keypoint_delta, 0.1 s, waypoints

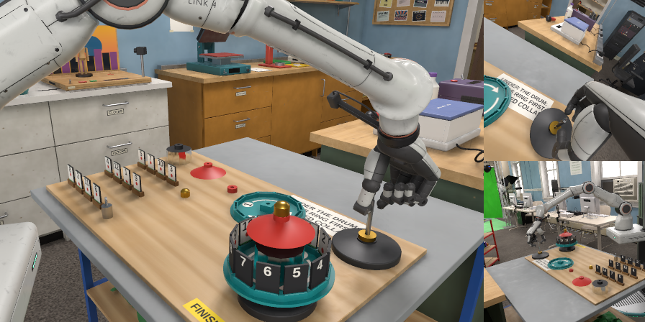R 271 362 709, -20 98 3, 74 13 66, 21, tips 24 37 154, 24 97 156, 9 62 105, -14 57 93, -30 56 84. Base. Camera 465, 1 34 94, 100 -2 0

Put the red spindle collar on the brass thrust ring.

R501436501496499496503500502t500499500i500500500m500500499r500500501l500500500 B499500500
